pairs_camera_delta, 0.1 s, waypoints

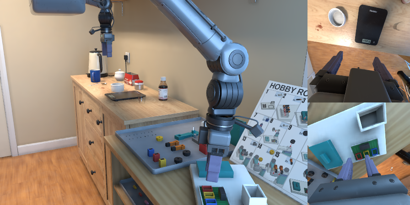R 149 178 717, -9 96 26, -15 25 -96, 39. L -279 -287 1672, 0 97 26, 42 24 -88, 94. Base. Camera 441, 0 -97 -26

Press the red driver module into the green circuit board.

R: position x=-58 y=-14 z=+87 rotation rx=-1.2 ry=+22.6 rz=+3.5 grip=-5 | L: position x=+0 y=+0 z=+0 | base forward=+0 left=+0 turn_left=+0.0
